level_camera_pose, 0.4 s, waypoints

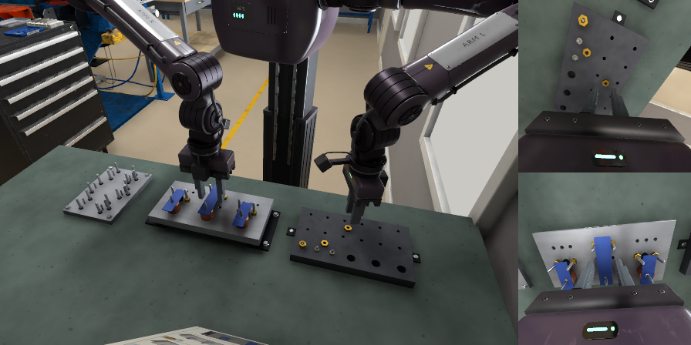R -112 493 550, 0 100 0, 96 0 -27, 38. L 204 493 488, 0 100 0, -2 0 100, 24. Base. Camera 571, 0 61 79, 100 0 0
R472623387500600500596500473038 L551623372500600500498500600024 B500500500

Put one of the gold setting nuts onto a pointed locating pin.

R471614387
